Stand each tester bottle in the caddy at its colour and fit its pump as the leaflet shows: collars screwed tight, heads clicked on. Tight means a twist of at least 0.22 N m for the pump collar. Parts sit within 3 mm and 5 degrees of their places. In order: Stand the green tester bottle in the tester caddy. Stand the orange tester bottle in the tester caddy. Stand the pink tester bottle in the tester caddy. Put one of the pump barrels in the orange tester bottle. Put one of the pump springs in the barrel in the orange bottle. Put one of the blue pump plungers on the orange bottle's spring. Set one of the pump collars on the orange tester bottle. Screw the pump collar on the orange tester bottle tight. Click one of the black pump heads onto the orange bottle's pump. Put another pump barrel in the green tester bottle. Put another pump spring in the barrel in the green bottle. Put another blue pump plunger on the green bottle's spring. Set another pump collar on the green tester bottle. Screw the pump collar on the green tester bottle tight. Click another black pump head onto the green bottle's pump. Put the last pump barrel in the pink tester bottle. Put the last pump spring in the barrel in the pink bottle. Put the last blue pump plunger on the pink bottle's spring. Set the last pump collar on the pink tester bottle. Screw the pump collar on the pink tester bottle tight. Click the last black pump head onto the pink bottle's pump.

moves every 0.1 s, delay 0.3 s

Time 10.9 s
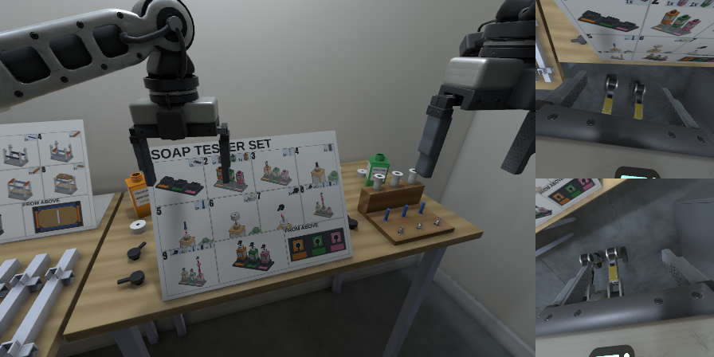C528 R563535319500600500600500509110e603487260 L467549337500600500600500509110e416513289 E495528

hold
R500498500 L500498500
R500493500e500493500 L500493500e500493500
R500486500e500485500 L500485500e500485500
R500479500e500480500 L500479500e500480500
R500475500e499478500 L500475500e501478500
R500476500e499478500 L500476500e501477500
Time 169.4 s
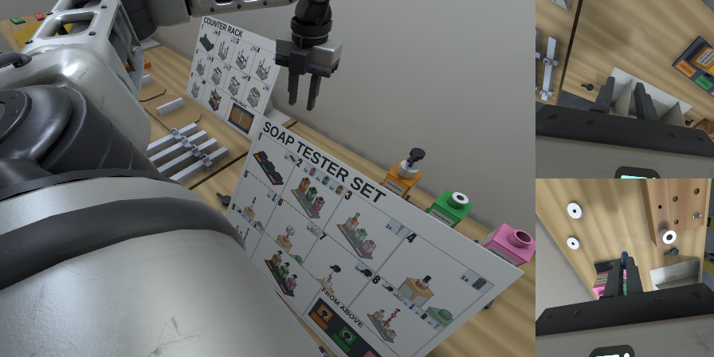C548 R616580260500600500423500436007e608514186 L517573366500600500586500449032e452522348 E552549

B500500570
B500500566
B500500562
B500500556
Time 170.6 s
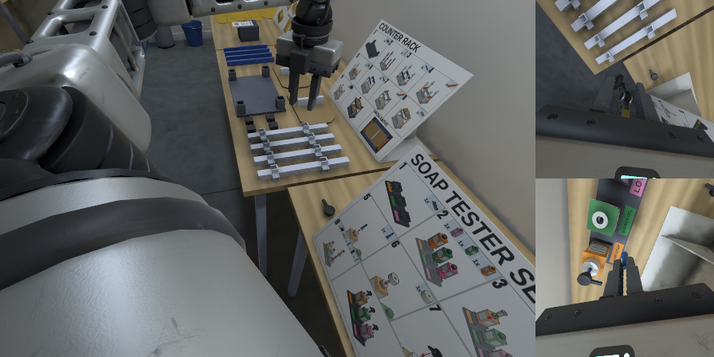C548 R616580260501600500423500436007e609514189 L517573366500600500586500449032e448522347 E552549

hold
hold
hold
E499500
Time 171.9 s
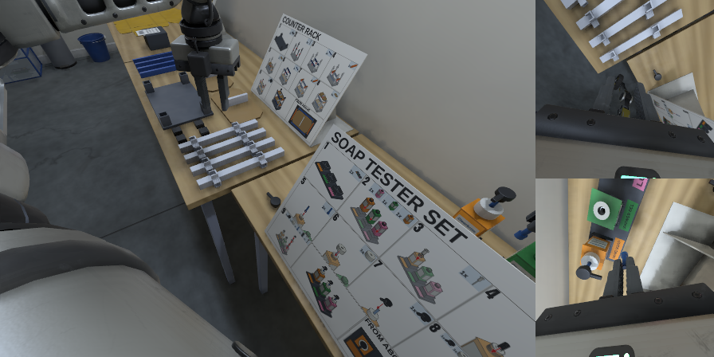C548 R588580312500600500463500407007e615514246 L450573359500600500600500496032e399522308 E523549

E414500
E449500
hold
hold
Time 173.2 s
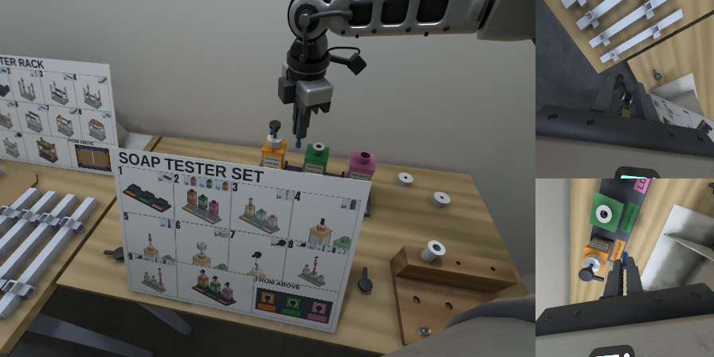C548 R518580353500600500533500405007e579515317 L379573296500600500579500561032e372522225 E483549

R520513515500499500500
R511514508
R504512503
R500508500
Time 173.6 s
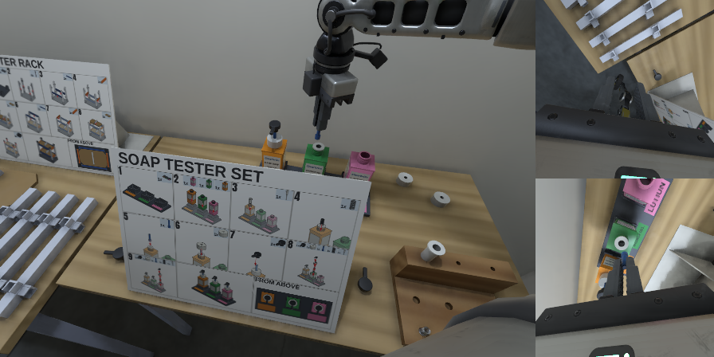C548 R528583360500600500534500406007e583517315 L379573296500600500579500561032e372522225 E483549

hold
hold
R500499500
hold
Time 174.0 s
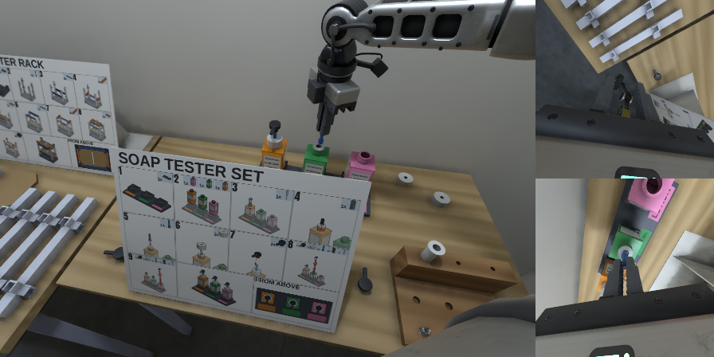C548 R530587362500600500534500406007e584519315 L379573296500600500579500561032e372522225 E483549

hold
R500501500
R499502500
R499503499
R499504499499500500500
R500504499
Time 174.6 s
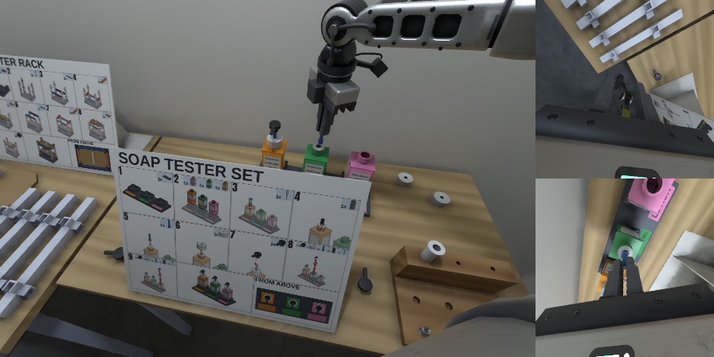C548 R530587362500600500534500406007e584519315 L379573296500600500579500561032e372522225 E483549

R500504500
R500504500
R500504500
R500504500
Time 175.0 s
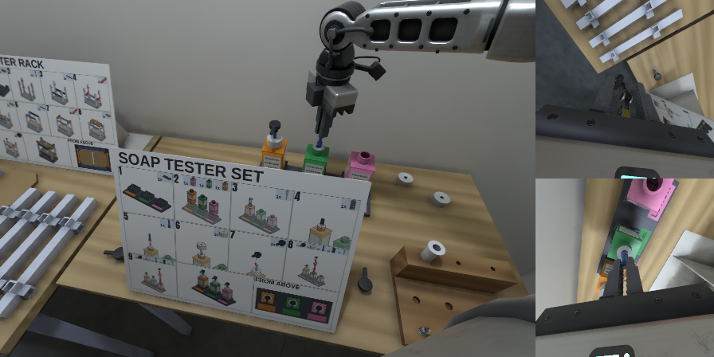C548 R530588362500600499534499406007e583520316 L379573296500600500579500561032e372522225 E483549

R500504500
R500504500
R500505500
R500504500
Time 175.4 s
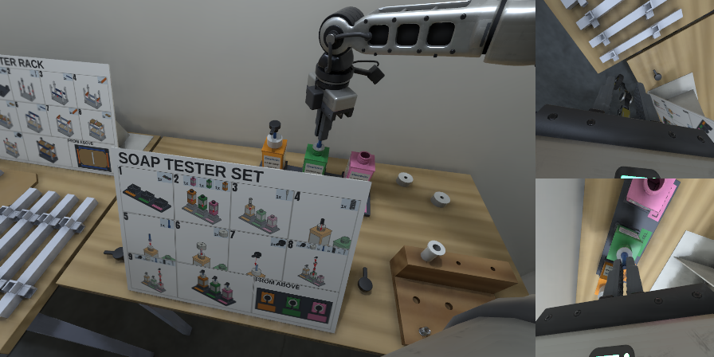C548 R530590362500600499534499406007e583521316 L379573296500600500579500561032e372522225 E483549

hold
hold
R500501500500500500523
hold
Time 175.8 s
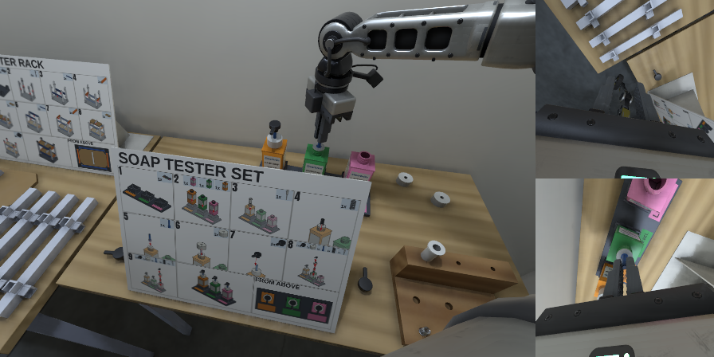C548 R530592362500600499534500406007e583522316 L379573296500600500579500561032e372522225 E483549

hold
hold
hold
hold
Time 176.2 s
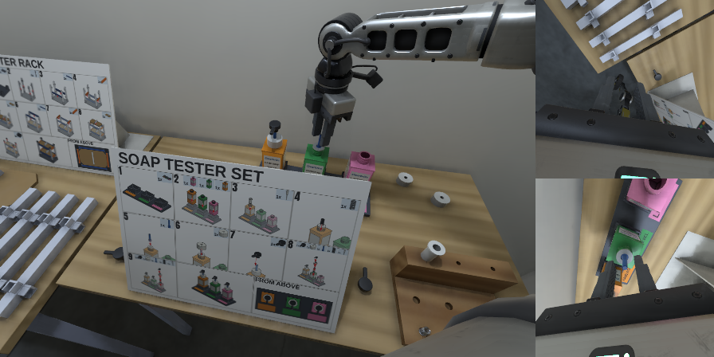C548 R530592362500600499534500406030e583522316 L379573296500600500579500561032e372522225 E483549

R500488500
R502478500
R510476500500498500500e508487494
R520481500500495500500
R534493501500493500500
R544506502500492500500
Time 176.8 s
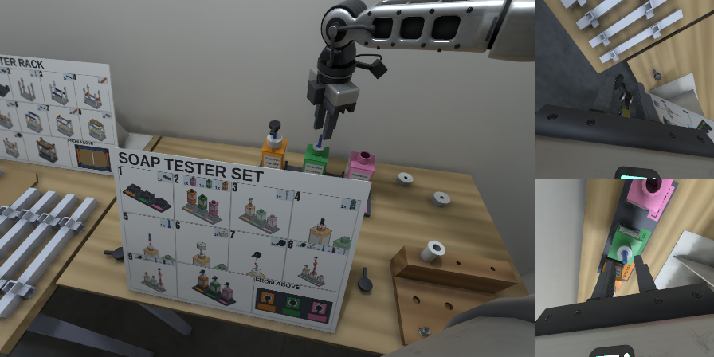C548 R530586362500600500534500406030e584520315 L379573296500600500579500561032e372522225 E483549

R548516502500491500500
R547522502500491500530
R545526502500491500500
R544528501500491500500
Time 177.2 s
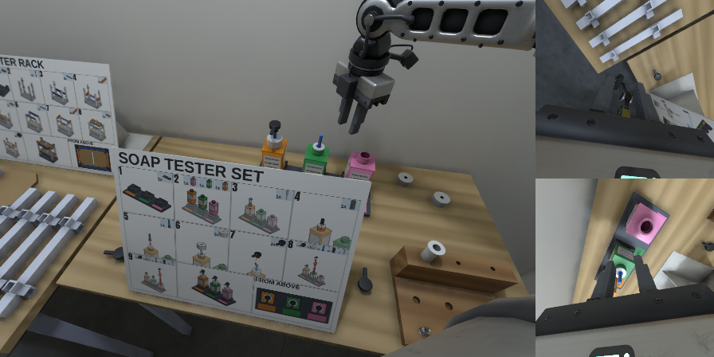C548 R549586362500600500546500411030e596520308 L379573296500600500579500561032e372522225 E483549

R544528501500491499500
R543529501501491499500
R542530501501491500500
R542530501500491500500
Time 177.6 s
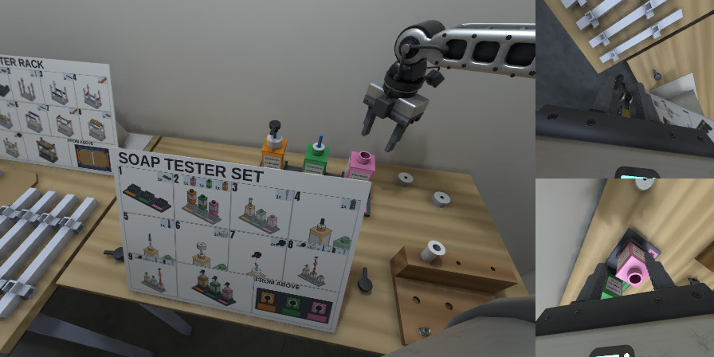C548 R566596363499600500557500418060e602524303 L379573296500600500579500561032e372522225 E483549

R540531501500491500500e503507497
R536532502500491500500
R528530502500493500500
R519527501501495500500
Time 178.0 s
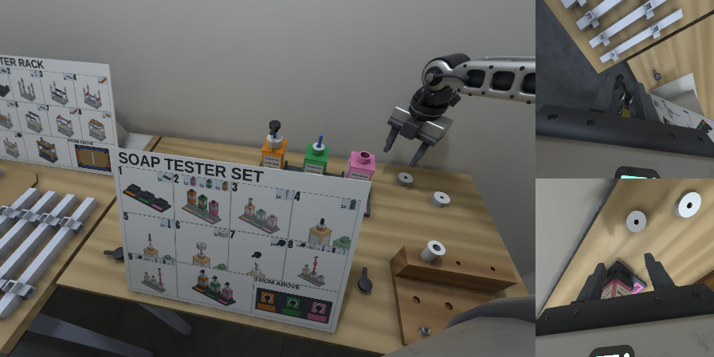C548 R585610363500600500568500426060e606529299 L379573296500600500579500561032e372522225 E483549

R510520500501497500500
R504514500
R500507501
hold
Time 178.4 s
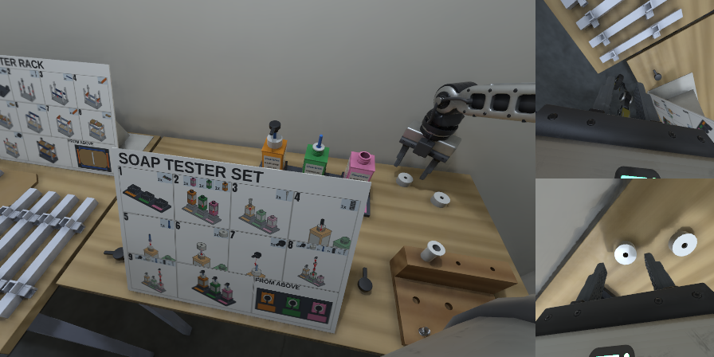C548 R597624364499600500575501434060e605535300 L379573296500600500579500561032e372522225 E483549

hold
hold
R500501500
R500503500
R500505500
